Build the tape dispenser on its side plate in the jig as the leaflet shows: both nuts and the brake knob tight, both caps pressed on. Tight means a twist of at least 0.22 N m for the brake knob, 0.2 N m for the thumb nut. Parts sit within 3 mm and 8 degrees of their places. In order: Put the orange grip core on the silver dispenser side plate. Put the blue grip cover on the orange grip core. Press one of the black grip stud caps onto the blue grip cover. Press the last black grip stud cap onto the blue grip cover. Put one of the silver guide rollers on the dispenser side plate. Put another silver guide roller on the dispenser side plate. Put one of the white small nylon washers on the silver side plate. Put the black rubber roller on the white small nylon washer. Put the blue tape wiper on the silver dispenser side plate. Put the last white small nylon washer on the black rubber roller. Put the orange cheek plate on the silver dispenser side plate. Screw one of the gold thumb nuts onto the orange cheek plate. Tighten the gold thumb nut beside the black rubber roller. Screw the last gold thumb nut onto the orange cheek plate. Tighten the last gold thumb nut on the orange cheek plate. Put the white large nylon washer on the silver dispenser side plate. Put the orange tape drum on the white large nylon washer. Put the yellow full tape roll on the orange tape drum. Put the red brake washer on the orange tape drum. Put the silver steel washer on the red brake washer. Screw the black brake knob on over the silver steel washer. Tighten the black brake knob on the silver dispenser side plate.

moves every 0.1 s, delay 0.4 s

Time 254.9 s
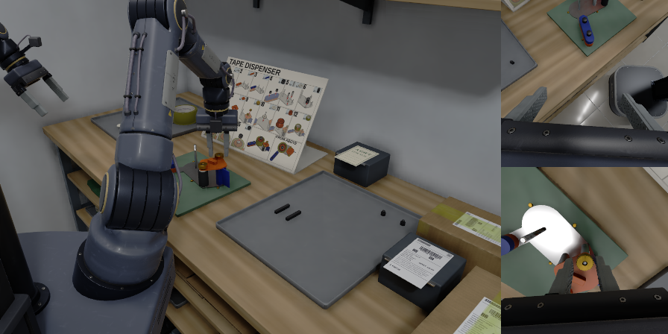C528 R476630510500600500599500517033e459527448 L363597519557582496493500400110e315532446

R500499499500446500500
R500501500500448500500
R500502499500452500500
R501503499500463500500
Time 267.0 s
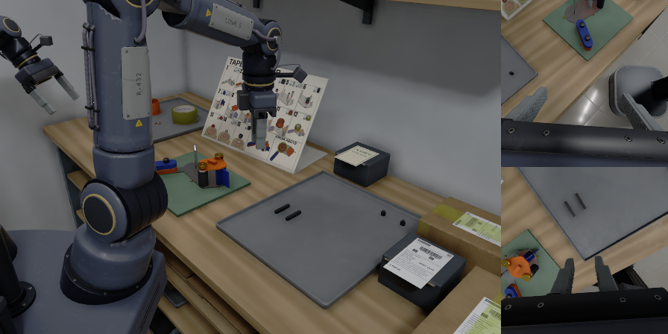C528 R503596453500600500519500402030e452510400 L371597524556582489481500402110e314532457

B504536430
B505538426
B505541421
B505541420
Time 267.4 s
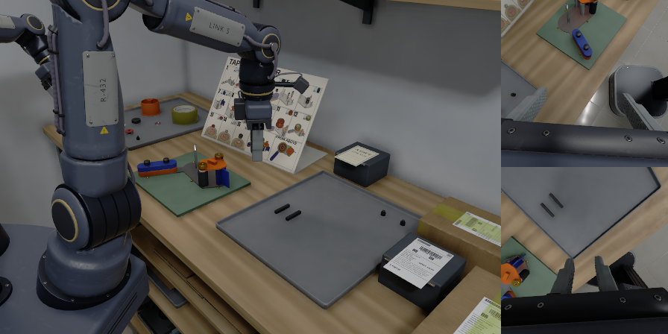C528 R501596436500600500503500400030e442510393 L383597529554582480465500406110e315532472

B505543417
B506544414
B506544413
B506544413
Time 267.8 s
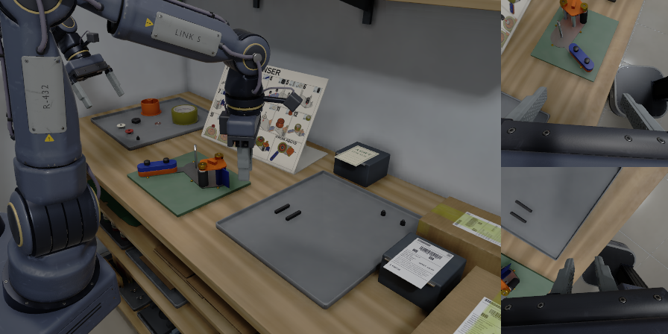C528 R493596413500600500478500403030e427510387 L401597533547582467443500418110e321532492

R500500499 B506546411
B506545412
B506544414
B506544415
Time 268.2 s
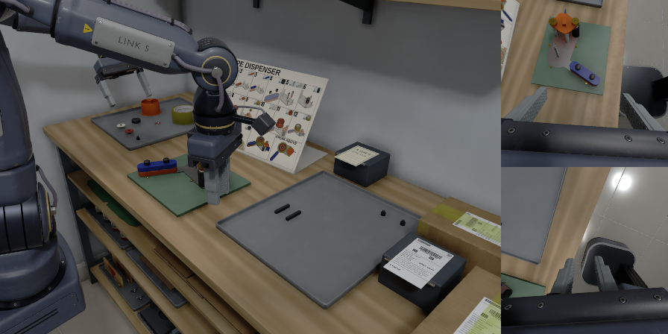C528 R481596396500600500457500410030e409510384 L418597532539582457426500433110e333532513

B505542418
B505542418
B505539423
B504537428
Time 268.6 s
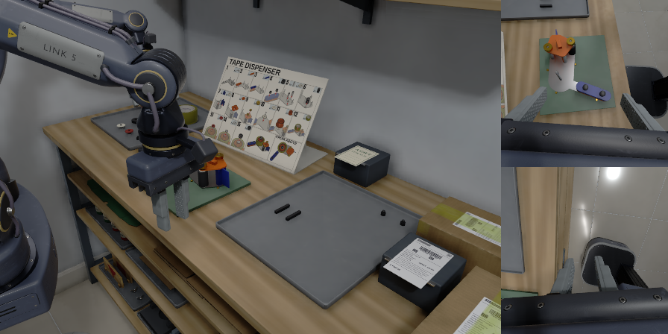C528 R464596379500600500436500423030e391510386 L436597527527582449412500453110e349532529

B504535431
B504532437
B503530441
B502528447
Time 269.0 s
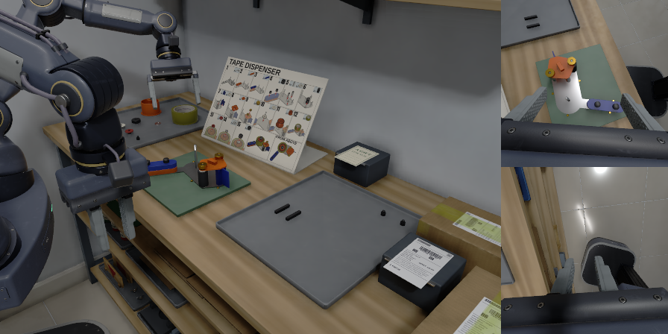C528 R442596367500600500418500442030e375510392 L453597517513582444403500477110e367532541

B502525453
B502521460
B502517467
B501514473
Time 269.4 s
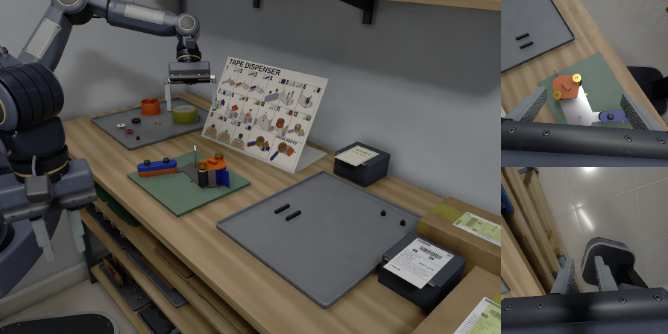C528 R428596363500600500411500455030e364510398 L461597509505582443400500492110e382532546

B501510481
B500506487
hold
hold
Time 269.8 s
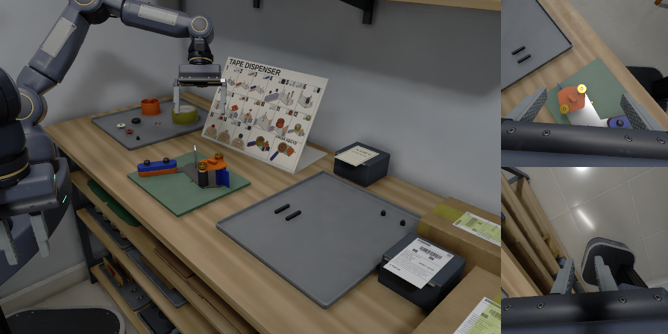C528 R419596362500600500407500464030e358510403 L466597504499582443400500502110e391532548

hold
hold
hold
L496501504501498500500
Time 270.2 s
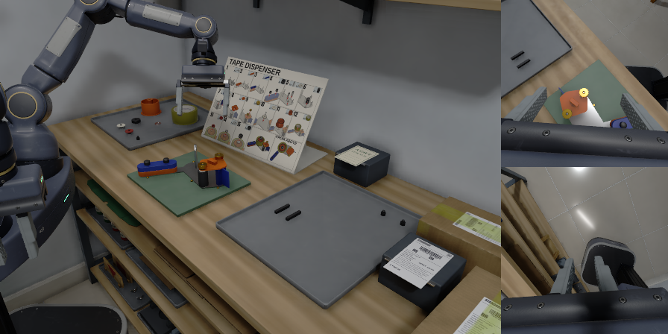C528 R416596361500600500406500466030e357510404 L467597502498582443400500504110e393532549

L492502509501496500495
L486504517503492500500
L482506524504489500491
L476508529505485500500
L473510532506483501496
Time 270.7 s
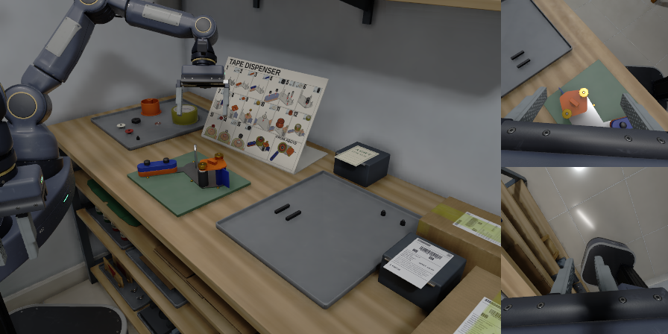C528 R417596361500600500406500466030e357510404 L466598504499582443400500501110e391531549

L472510533506483502500
L473509533506483502495
L472509534506483502500
L471510535506483502496
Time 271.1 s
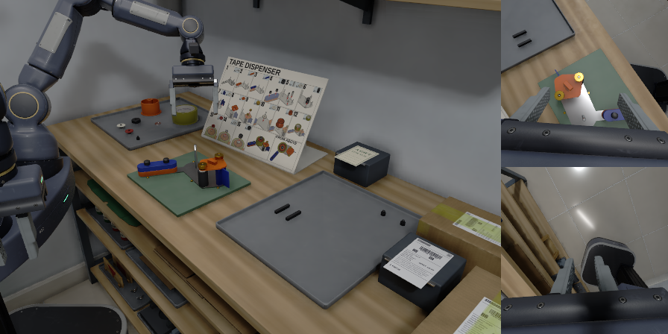C528 R416596361500600500406500466030e357510404 L457601516510586450402500481097e377524550

L470509535506483503500
L469509536506482503495
L468509536505482504500
L469510534505483504496
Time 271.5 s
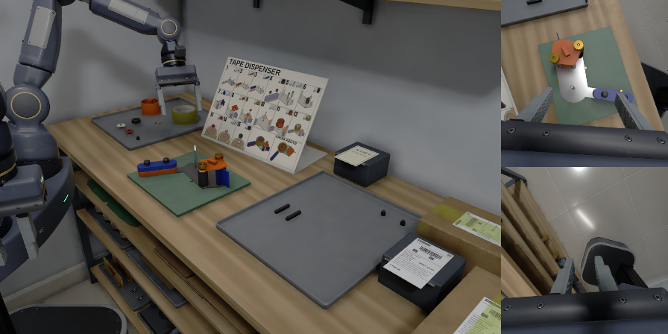C528 R416596361500600500406500466030e357510404 L447605528518590459408500460088e364519548

L470510532505484504500
L469510532505483504495
L469508532504483505500
L468508533504483505496
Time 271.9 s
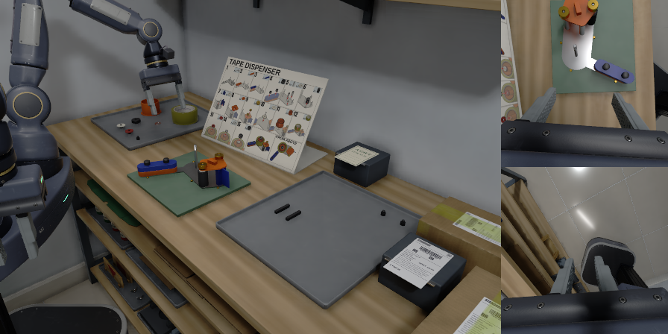C528 R416596361500600500406500466030e357510404 L435609543522593471421500438079e354516544

L468509532503482505500
L468511531503482506495
L469510532503483506500
L468509533503483506496
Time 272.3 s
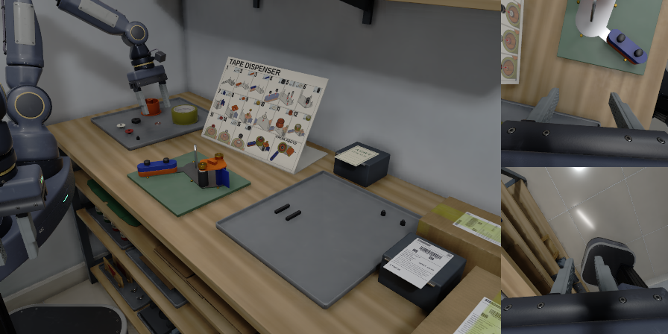C528 R416596361500600500406500466030e357510404 L423613557522596483439500421070e348514541

L467509534503483506500
L468509534502483506495
L468510535501482506500
L469510535501482506496
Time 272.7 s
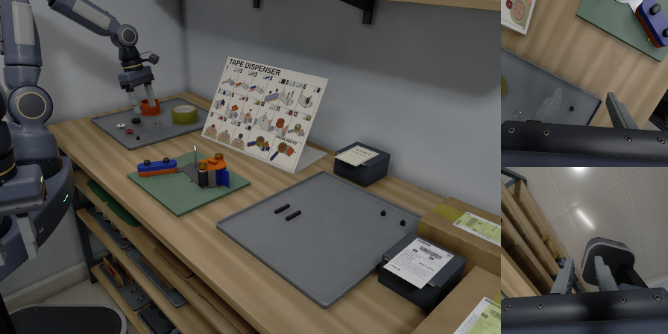C528 R416596361500600500406500466030e357510404 L408618572517598493464500407061e347514540

L469509534501483507500
L469510533501483507497
L469513531500485505500
L471518530500488504500
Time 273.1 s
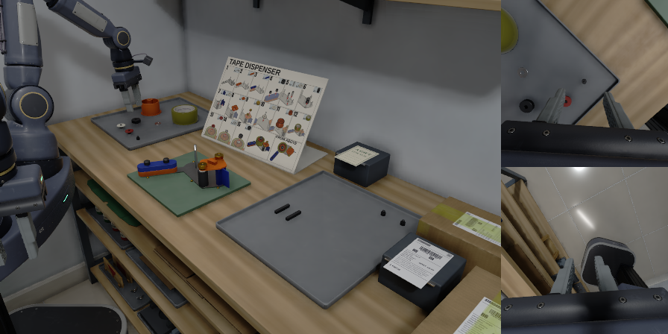C528 R416596361500600500406500466030e357510404 L397622585511599498485499401052e349515542

L474521526500492503500
L480522521501495502500
L486521514
L491519508500499500503
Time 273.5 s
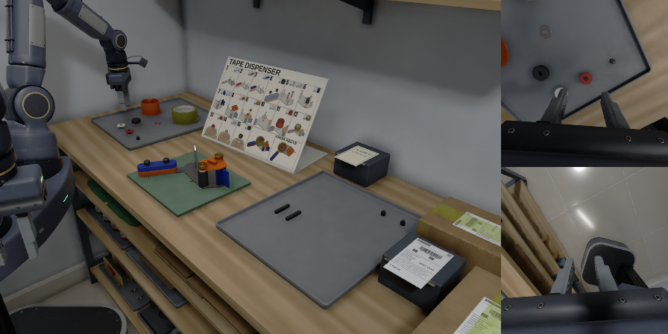C528 R416596361500600500406500466030e357510404 L384627598502600499508499400049e355518549

L495516502500500500500
L497514499
L498514498
L499514499500500500496
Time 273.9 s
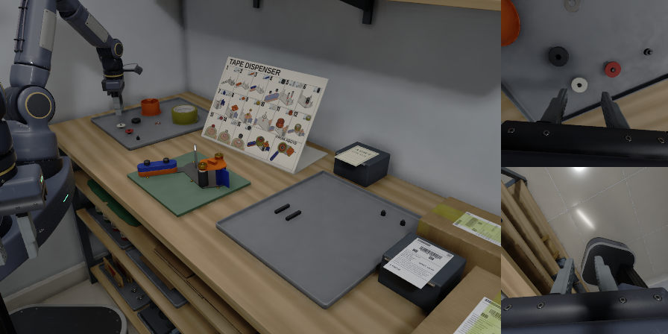C528 R416596361500600500406500466030e357510404 L377637607500600499515499401049e359522556

L499512500
L500510500
L500507500501500500506
L500504500
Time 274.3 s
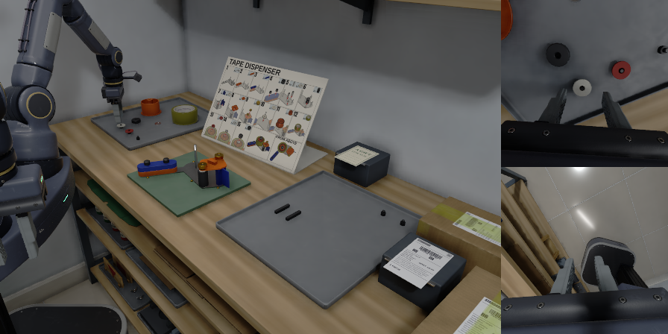C528 R416596361500600500406500466030e357510404 L376643607500600499515500401052e361525559

hold
hold
hold
hold
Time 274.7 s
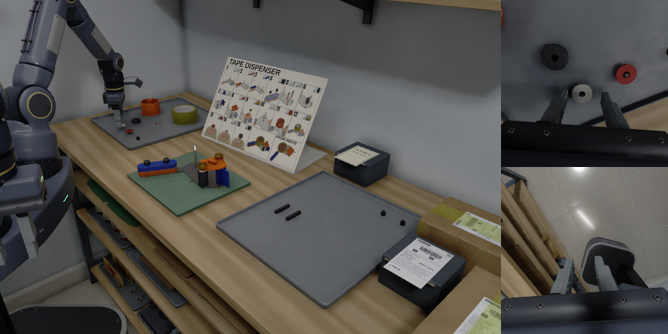C528 R416596361500600500406500466030e357510404 L376647607500600500515500401048e362526561

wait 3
L500499499
hold
hold
L499499499
hold
L499500499500500500497
L499501500
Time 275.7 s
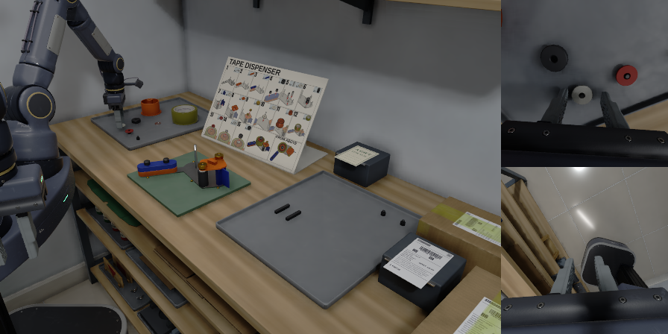C528 R416596361500600500406500466030e357510404 L377647607500600500515500401048e362526561

L499503501500500500490
L499503501
L499503501500500499503
hold
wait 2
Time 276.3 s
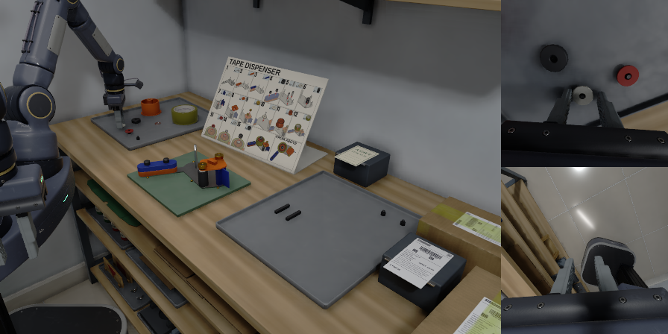C528 R416596361500600500406500466030e357510404 L376648607500600500515500401038e363527562

L500499500500500500479
hold
hold
hold
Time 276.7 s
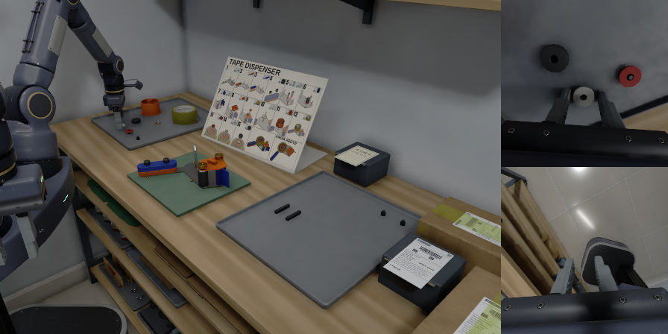C528 R416596361500600500406500466030e357510404 L376649607500600500515500401041e362527562

hold
hold
hold
hold
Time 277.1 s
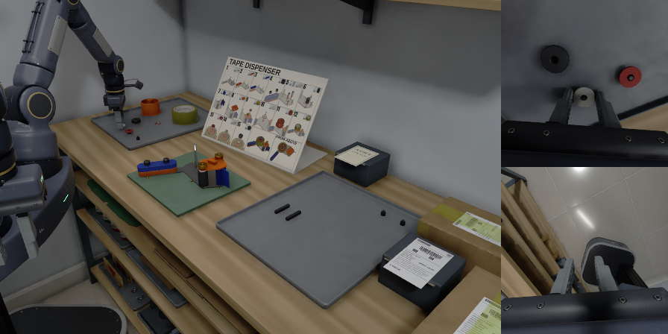C528 R416596361500600500406500466030e357510404 L377649607500600500515500401031e362528562

L499498499
L499497499
L499495499
L499493499
L500489499
L501484499
L502478497
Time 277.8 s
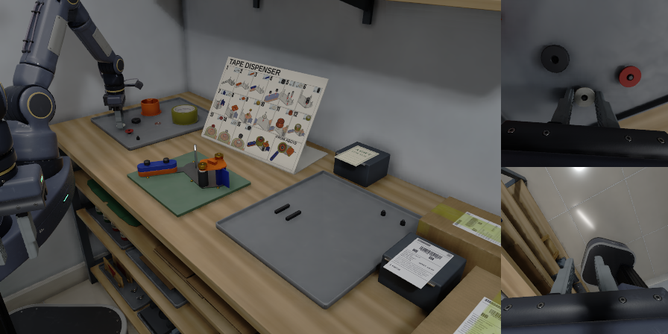C528 R416596361500600500406500466030e357510404 L376648607500600500515500401031e362527562

L504474493
L510471488
L515470483
L521472478
